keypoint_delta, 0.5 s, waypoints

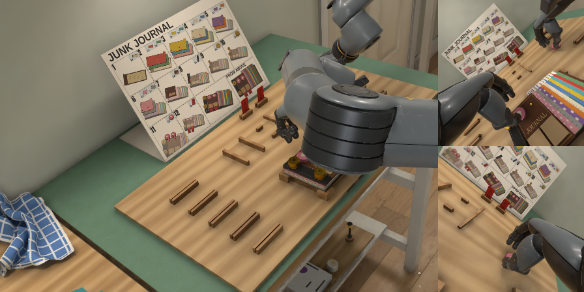R 164 734 1126, -1 100 1, -72 -1 69, 28, tips 17 24 124, 26 69 124, 6 69 124, -13 40 67. L 83 688 883, 0 100 0, 61 0 -79, 37, tips 17 -20 124, 26 -73 124, 6 -74 124, -13 -40 67. Base. Camera 1581, -9 61 79, 99 14 0

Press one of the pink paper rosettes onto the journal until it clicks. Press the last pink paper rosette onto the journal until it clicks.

R515508510512499487486499512t500491500i501509500m500509500r500500500 L461489579499500508504500492t500494499i500503500m500503500r500500498 B500500500
